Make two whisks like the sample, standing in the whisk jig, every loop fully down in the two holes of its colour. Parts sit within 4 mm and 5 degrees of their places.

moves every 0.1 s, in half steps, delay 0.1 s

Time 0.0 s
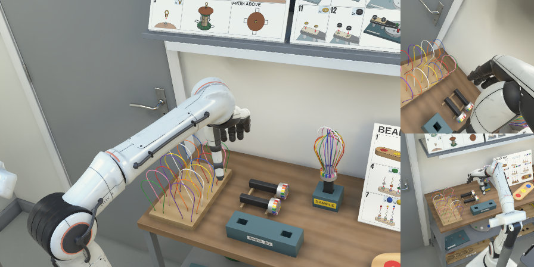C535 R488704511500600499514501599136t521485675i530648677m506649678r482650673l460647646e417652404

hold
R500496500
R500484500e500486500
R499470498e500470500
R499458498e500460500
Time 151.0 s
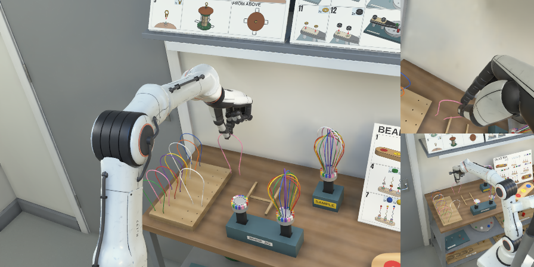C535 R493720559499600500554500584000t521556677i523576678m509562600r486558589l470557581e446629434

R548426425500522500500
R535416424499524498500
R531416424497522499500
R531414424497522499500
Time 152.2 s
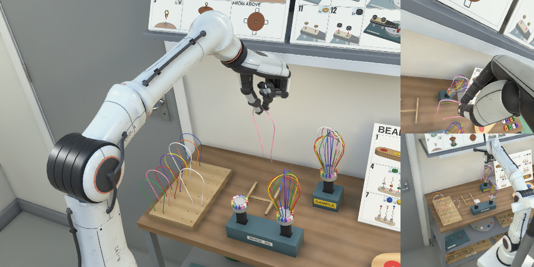C535 R518668511500600502587500549000t521556676i523577678m509562600r486558589l470557581e438619402

R526450439496518500500
R523474446496516500500
R522492451497512499500
R515504460
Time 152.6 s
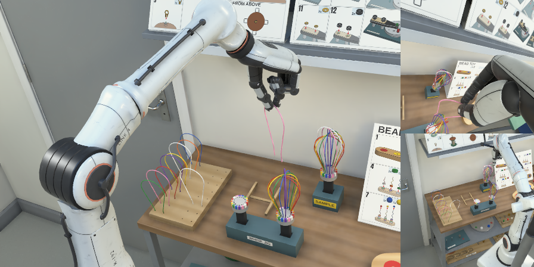C535 R524659498499600501593500538000t521556676i523577678m509562600r486558589l470557581e436619399

R512506469497504499500
R507506481497504499500
R507502489499504498500
R503502493
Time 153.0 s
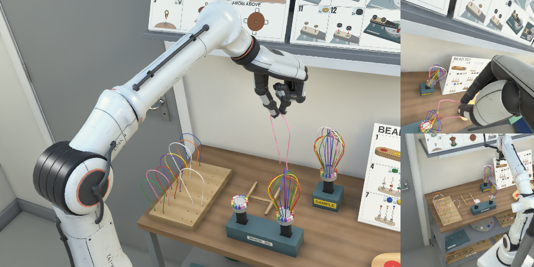C535 R526661492500600500594500535000t521556676i523577678m509562600r486558589l470557581e434619396

hold
hold
hold
hold
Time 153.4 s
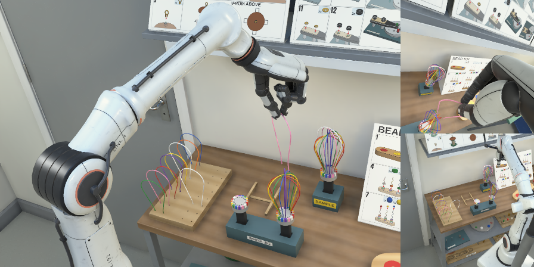C535 R526661492500600500594500534000t521556676i523577678m509562600r486558589l470557581e434619396

hold
hold
R498498501
hold
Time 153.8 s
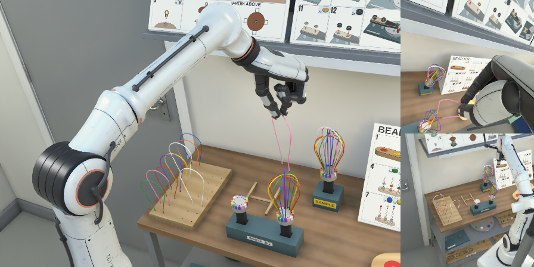C535 R526661492500600500594500534000t521556676i523577678m509562600r486558589l470557581e434619396

hold
R499500498
hold
R501502497501498502500t501504499r500500499l500500499
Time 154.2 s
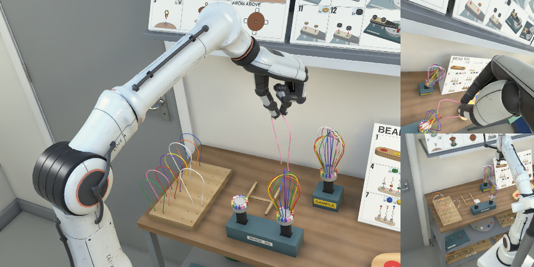C535 R526661492500600500594500534000t521556676i523577678m509562600r486558589l470557581e434619396

R509512499500490504500i500496499m500500499r500501498
R514524500498484508500m500500498l500500498
R510530501500488507500r500501498
R504532500
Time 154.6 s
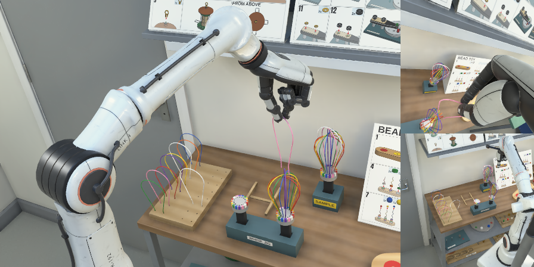C535 R528665492496600499591504542000t522556676i523577678m509562598r486558587l469557579e435619397

R499534498
R499536498
R498542497499504498500
R495552496499510498500
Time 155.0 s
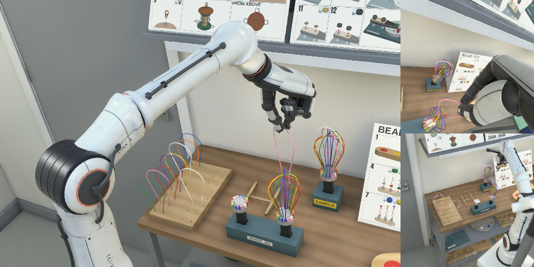C535 R528673492495600499591505542000t522556676i523576678m509562598r486559587l469557578e435619397

R493564497500514500500
R492570495500518500500
R492570495502520499500
R493566497502518499500
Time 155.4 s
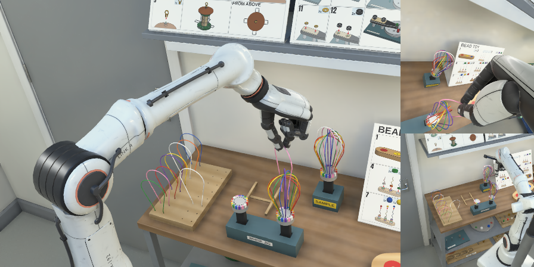C535 R527687491495600500595505531000t522556676i523576678m509562598r486559587l469557578e434619396

R496554498500512500500
R496542498
R498530497
R499518498
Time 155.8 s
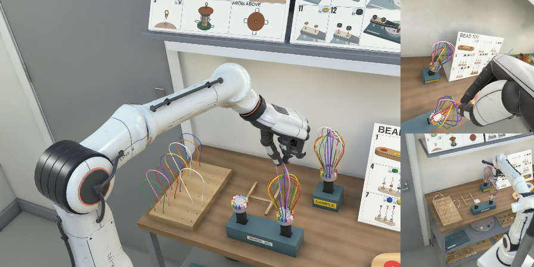C535 R526699491495600500597505524000t522556676i523576678m509562598r486559587l469557578e434619397

hold
hold
R500498500
hold
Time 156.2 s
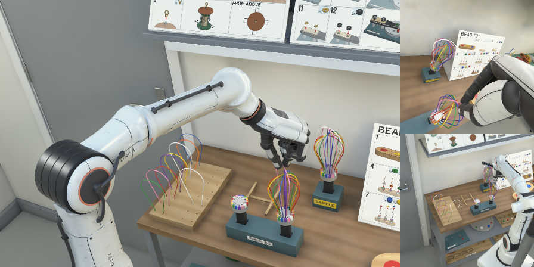C535 R526700491495600500597505524000t522556676i523576678m509562598r486559587l469557578e435619397

hold
hold
hold
hold
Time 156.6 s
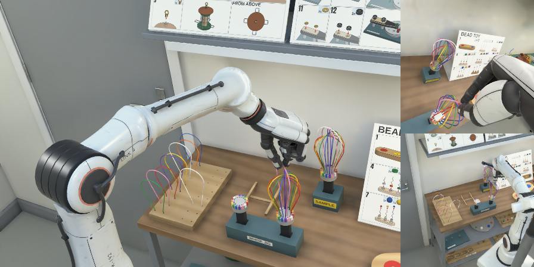C535 R526700491495600500597504524000t522556676i523576678m509562598r486559587l469557578e435619397

hold
hold
R500502500
hold
R500502500
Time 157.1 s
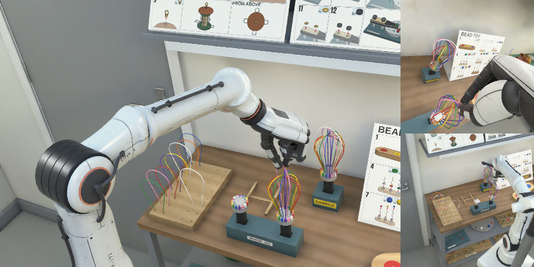C535 R526701491495600500597505524000t522556676i523576678m509562598r486559587l469557578e435619397

R501500502
R501502502
hold
R500502500
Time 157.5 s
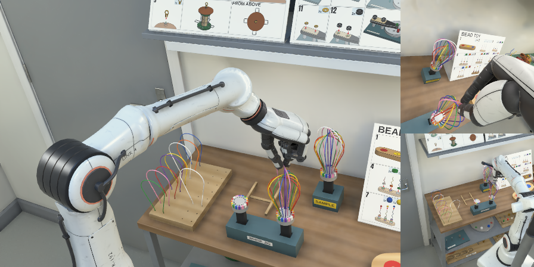C535 R526701492495600500597505524000t522556676i523576678m509562598r486559587l469557578e435619397

R500502500
R499504498
R499506498
R499506498
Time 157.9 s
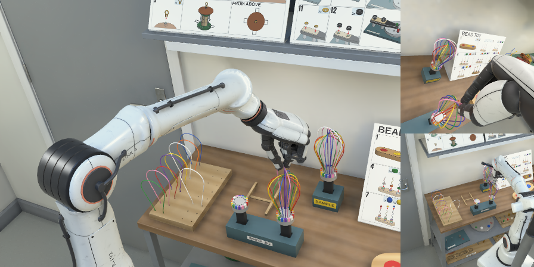C535 R526702492495600500597505524000t522556676i523576678m509562598r486559587l469557578e435619398

R499508498
R500508500
R502506499
R502506499t501503499i501497499m500500499
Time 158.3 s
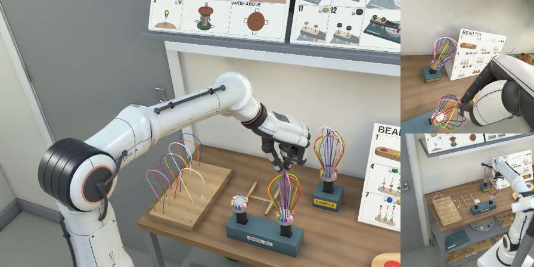C535 R526704492495600500597505524000t522556676i523576678m509562598r486559587l469557578e436619398

R502508499t500501500i500499500
R503508501t500499500i500501500m500500501
Rt500499500i500501500m500500501
R502500499t500498500i500502500
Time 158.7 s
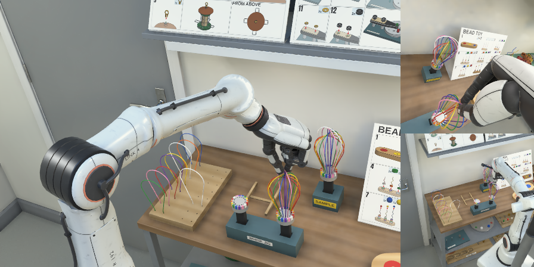C535 R527705492495600500597505524000t522556677i523577679m509562597r486559587l469557578e436619399

R499500498t500497500i499503500
R499500498t500494500i499506500m500500501r500500501l500500501
Rt500496500m500500503r500500503l500500502
Rm500500503r500498504l501498504
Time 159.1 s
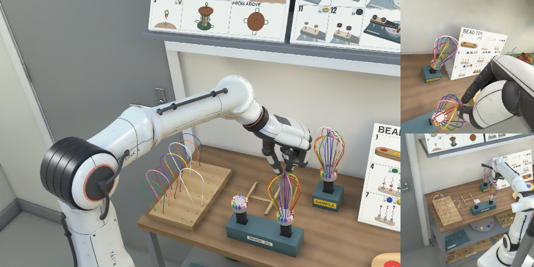C535 R527706492495600500597505524000t521551677i523581678m509562599r486558587l469557579e436619399

R500494500t500499500m500500503r500498504
R497478502m500500503r500500503l500500502
R489462505500498500500m500500503r500500503l500500502
R460464523499488498500m500500503
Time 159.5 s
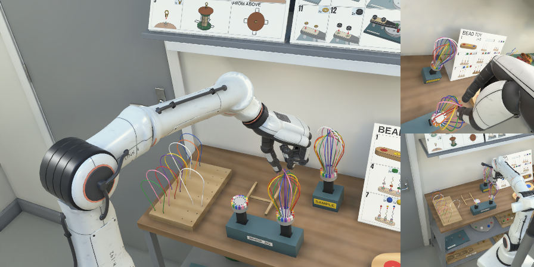C535 R527703492495600500597504524002t521549677i522584679m509562603r486557592l469555583e436619398

R430478546499478498500
R409500559500472500500
R403516563502468499500
R404534565502466499500
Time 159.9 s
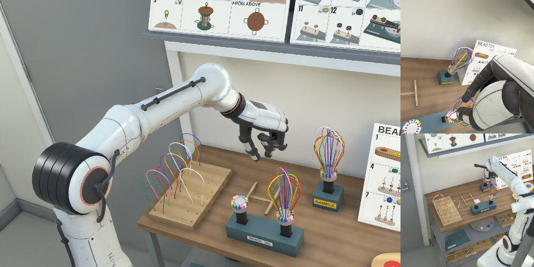C535 R511700502497600499592503540002t521549677i522584679m509562606r486557594l469555584e434619396

R404550565502466499500
R406556561503466501500
R406556561503466501500
R406556561503466501500
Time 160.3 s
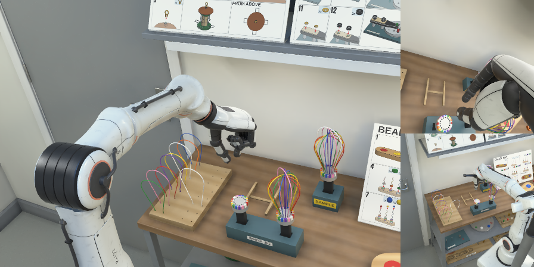C535 R491710516499600499578501562002t521549677i522584679m509562606r486557594l469555584e434619397

R406556561503466501500
R411552558503470501500
R421546551504474502500
R437538539504478502500
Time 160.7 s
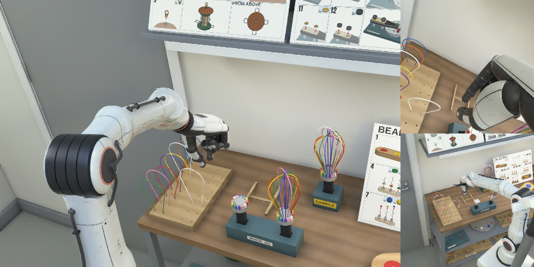C535 R471721529501600499562500578002t521549677i522584679m509562606r486557594l469555584e435619405

R452530530504484502500
R463522523
R469520519501498502500
R483512511
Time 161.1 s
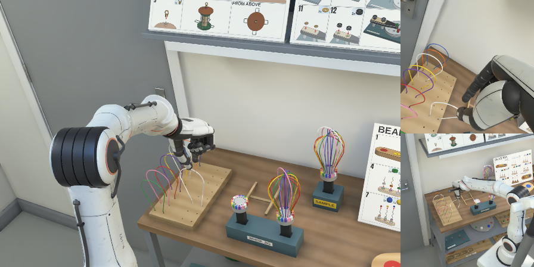C535 R461728536501600500554500584002t521549677i522584679m509562606r486557594l470555584e436620411

hold
hold
hold
hold
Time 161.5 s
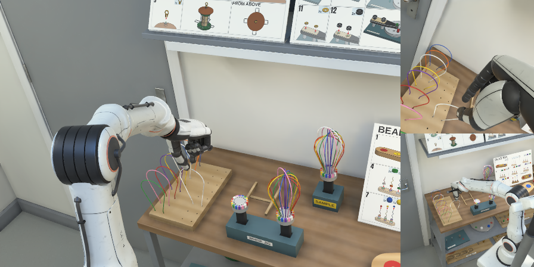C535 R460729537500600500554500584002t521549677i522584679m509562606r486557594l469555584e435620413

hold
hold
R501498497
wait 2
R499512494
R498524489
R497524492
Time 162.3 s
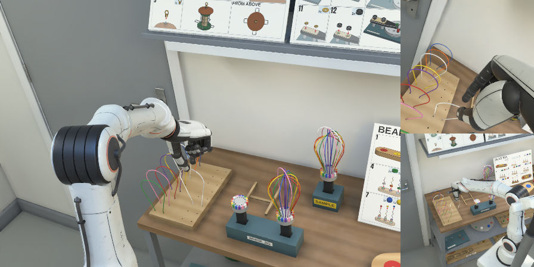C535 R459731536500600500554500584002t521549677i522584679m509562606r486557594l469555584e435620413

R498516497
R501510497
hold
hold
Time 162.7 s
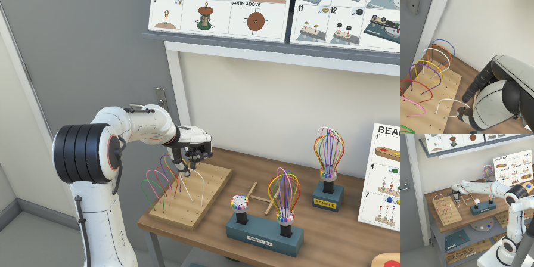C535 R459734536500600500554500584002t521549677i522584679m509562606r486557594l469555584e436621414

Rt500503500i501496500
Rt500505500i501494500
Rt500505500i501493500
Rt500505500i501493500
Rt499504500
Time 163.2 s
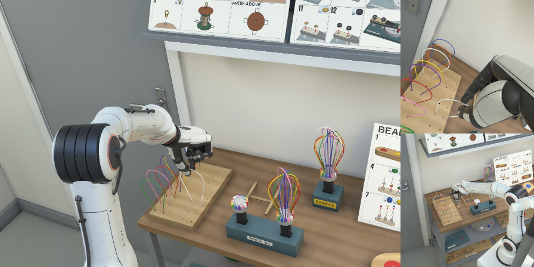C535 R459734536500600500554500584000t522554677i523579679m509562606r486557594l469555584e436621414

Rt500505500i500496499
Rt500502499i500495498m500500499r500500499l501501499
Rm500500497r500501497l501501498
Rm500500496l500501497
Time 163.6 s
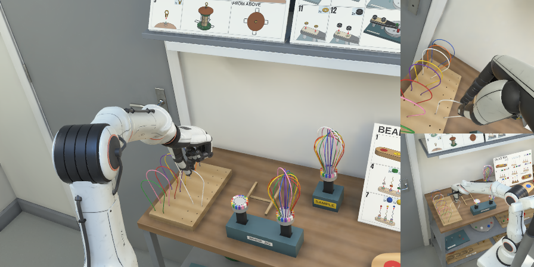C535 R459734536500600500554500584000t521556677i523576679m509562606r486557594l470555584e436621414

Ri501497499m500500496r499501497
R500498500
R501498502
R504498502
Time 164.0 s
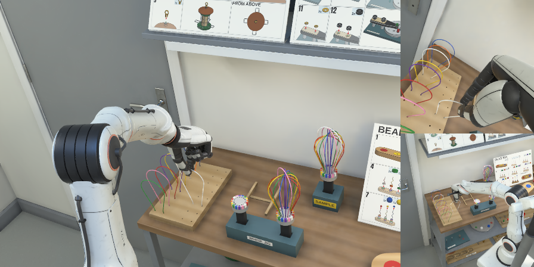C535 R459734536500600500554500584000t521555677i524574678m509562601r486558590l469556581e436621414

R505498504
R504494502
R501492502
R500484500
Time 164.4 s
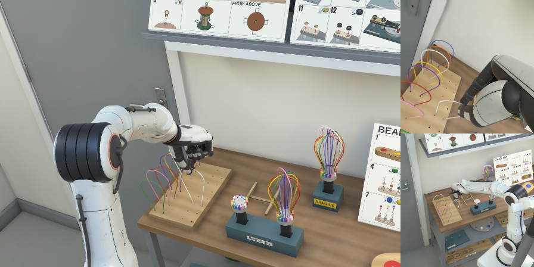C535 R460734537500600500554500584000t521555677i524574678m509562600r486558590l469556581e436621415

R501480497
R501470497
R501462497
R504454495
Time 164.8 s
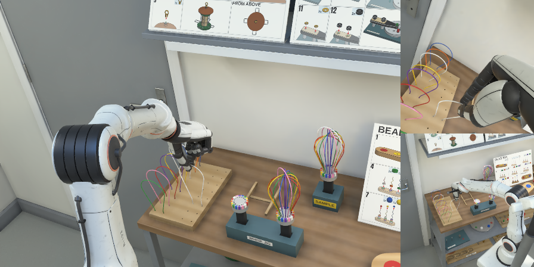C535 R460730537500600500554500584000t521555677i524574678m509562600r486558590l469556581e436620413

R509450492
R519436488
R527420486
R533404482
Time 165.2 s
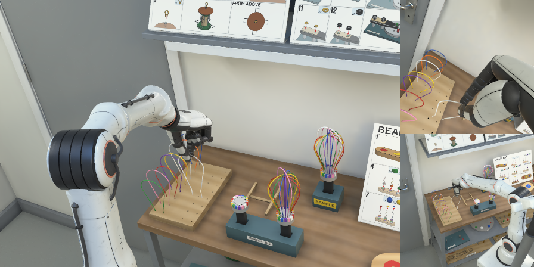C535 R462718536500600500554500584000t521555677i524574678m509562600r486558590l469556581e435619408

R538390478
R542388474
R549396469
R563410458498504501500
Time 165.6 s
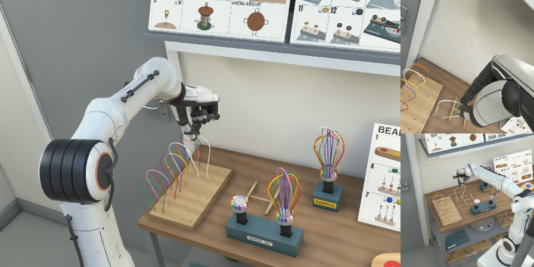C535 R469699532500600501554499584000t521555677i524574678m509562600r486558590l469556581e434619400

R576422448498508501500
R581436440500510500500
R586438437499510498500
R587440436499510498500
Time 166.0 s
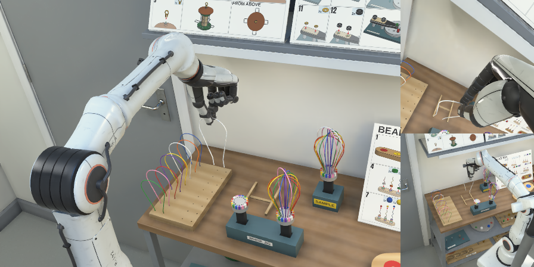C535 R485679521499600501558500581000t521555677i524574678m509562600r486558590l469556581e433619394

R589440438497508499500
R587442439497508499500
R583444441499510498500
R577452445499510498500
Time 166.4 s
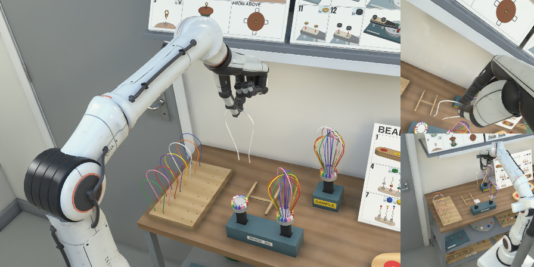C535 R502667510499600501562500578000t521555677i524574678m509562600r486558590l469556581e432619393

R570464449497508499500
R561484458497506499500
R553498464
R540506473
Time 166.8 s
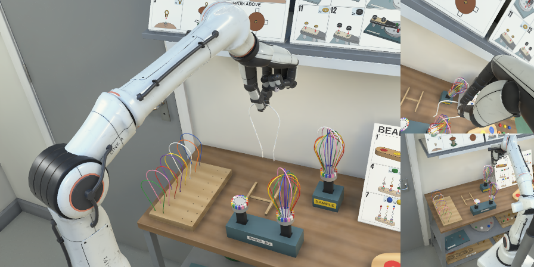C535 R518658498499600501567500574000t521555677i524574678m509562600r486558590l469556581e433619395

R528508480499502498500
R518506487
R509504492499502498500
R504502495
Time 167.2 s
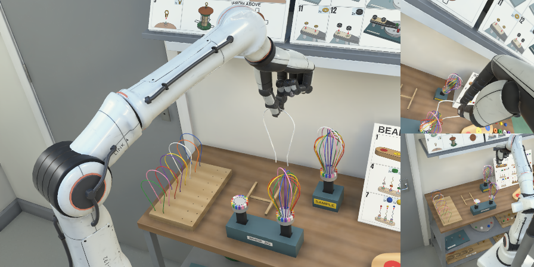C535 R526659493499600501568500573000t521555677i524574678m509562600r486558590l469556581e434619396

hold
hold
hold
hold
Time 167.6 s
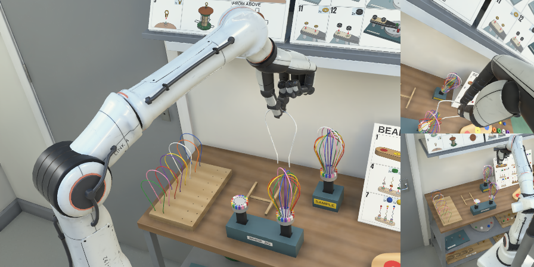C535 R527659492500600500568500573000t521555677i524574678m509562600r486558590l469556581e434619396

hold
hold
R498500501
hold
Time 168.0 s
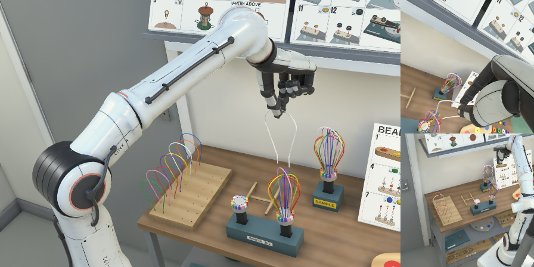C535 R527660492500600500568500573000t521555677i524574678m509562600r486558590l469556581e434619396

R497500499
hold
R499498498
R500500500
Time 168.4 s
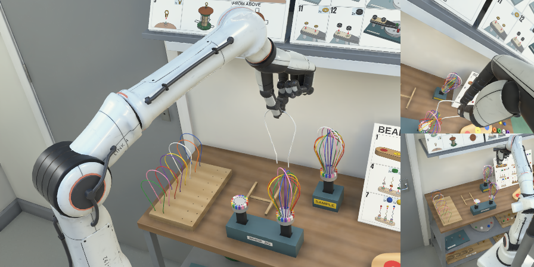C535 R526660492500600500568500573000t521555677i524574678m509562600r486558590l469556581e434619395

R505510504498500504500
R509522506494502506500
R508528502495516503500
R502526499498530501500
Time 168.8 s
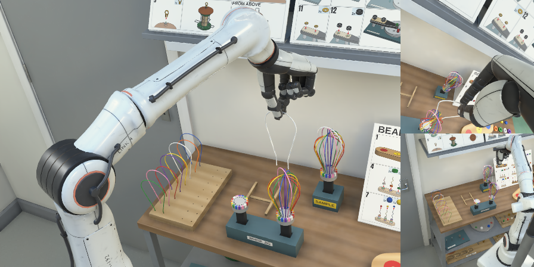C535 R527662493497600498569503572000t521555677i524574678m509562600r486558590l469556581e436619397

R498524497500536500500
R498526497500538500500
R499524498499536498500
R499526498499534498500
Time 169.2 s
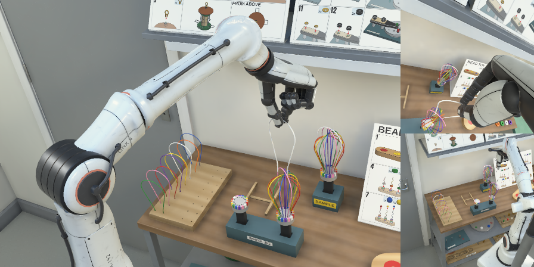C535 R528668493496600499585504553000t521555677i524574678m509562600r486558590l469556581e435619397

R497538499
R496552498500498500500
R495564496500486500500
R497570495499480498500
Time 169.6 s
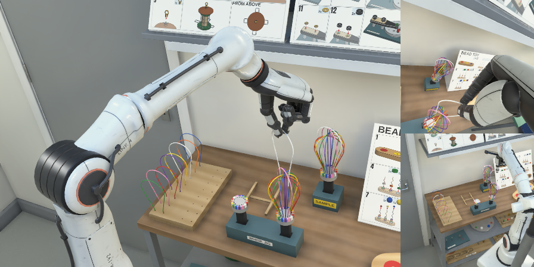C535 R527677493496600499591504541000t521555677i524574678m509562600r486558590l469556581e434619396

R497570495499480498500
R497566495502482499500
R498554497502488499500
R498544497
